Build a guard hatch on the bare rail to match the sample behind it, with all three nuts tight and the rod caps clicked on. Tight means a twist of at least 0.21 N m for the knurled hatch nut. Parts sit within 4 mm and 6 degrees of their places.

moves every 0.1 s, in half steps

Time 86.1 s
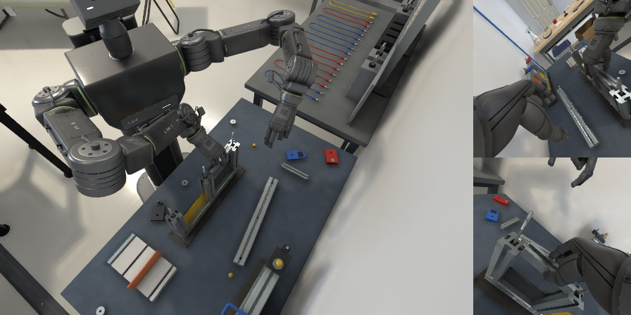C560 R487690361508600502585494448018t513530605i520561608m502560608r492534556l482533550e433616310 L531660364500600500541500591054t513494605i520427605m506427605r491466555l482467550e538630457

R499516502493500504500
R499512502e510514506
hold
hold
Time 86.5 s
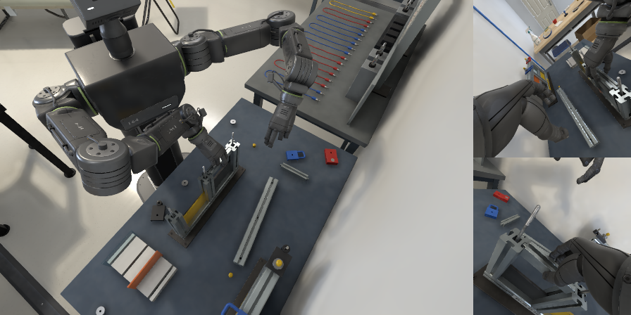C560 R487693361506600499585494448018t513530605i520561608m502560608r492534556l482533550e435617312 L531660364500600500541500591054t513494605i520427605m506427605r491466555l482467550e538630457

hold
hold
R498516501e502528493
R498538501e506560490
R498564501e504588486
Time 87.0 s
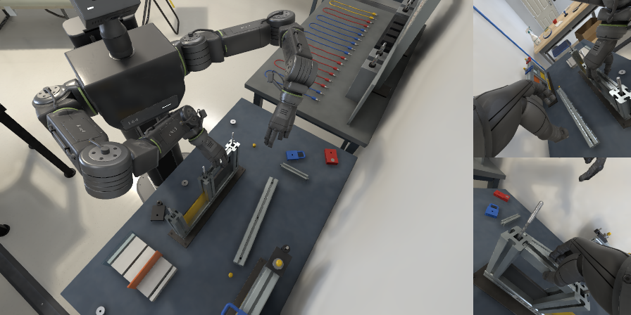C560 R487695361506600499585494448018t513530605i520561608m502560608r492534556l482533550e435622311 L531660364500600500541500591054t513494605i520427605m506427605r491466555l482467550e538630457

R498580499e507590494
R496576501e506578498
R496560501e502560501 Le501500498
R496542501e501542502
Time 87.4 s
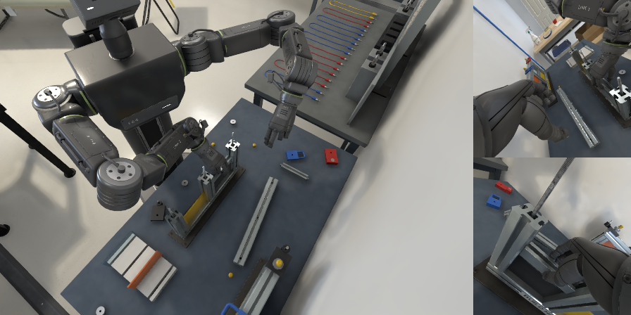C560 R487709361506600499585494448018t513530605i520561608m502560608r492534556l482533550e436636310 L531660364500600500541500591054t513494605i520427605m506427605r491466555l482467550e538630457

R496526501e498528499
hold
R496504501
hold
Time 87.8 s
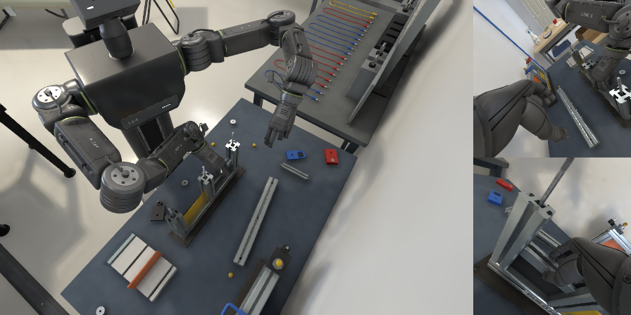C560 R487712361507600499585494448018t513530605i520561608m502560608r492534556l482533550e436640310 L531660364500600500541500591054t513494605i520427605m506427605r491466555l482467550e538630457

hold
Rt499501500i500498500m500497499 Lt500495500i500505500m500505500
Rt500499500i500499500m500499500
Ri500501500m500501500 Li500505500m500505500
Rt500499500i500502500m500502500 Lt500496500i500505500m500505500
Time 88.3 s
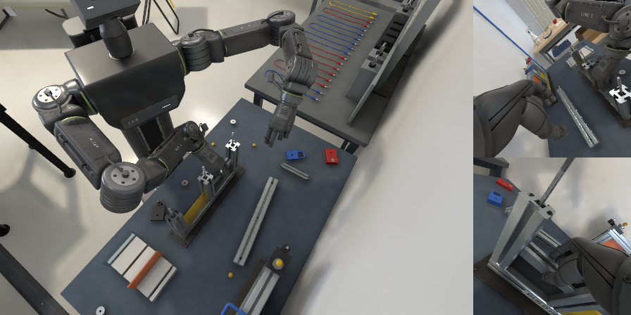C560 R487712361507600499585494448020t513529605i520561608m502561608r492534556l482533550e436640310 L531660364500600500541500591047t513491605i520431605m506431605r491466555l482467550e538630457

Rt500498500i500503500m500503500 Lt500496500
Rt500497500i499503500m500503500 Lt500496500
Rt500490500i499504499m501506499 Lt500499500
Rt500485500i500506498m502509498 Lt500499500
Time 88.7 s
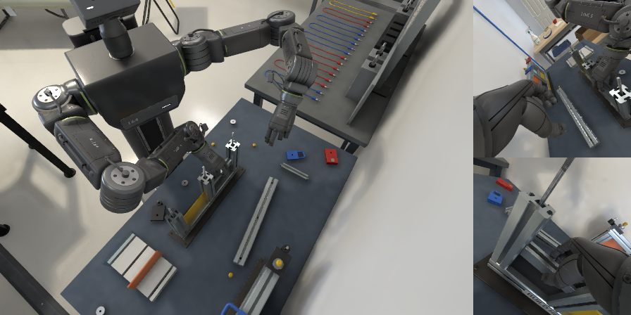C560 R487712361507600499585494448027t513525605i519565607m502565607r492534556l482533550e436640310 L531660364500600500541500591038t513486605i520435605m506436605r491466555l482467550e538630457

Rt500485499
Ri501502499m502503499
Rm501498499
Rm501496500
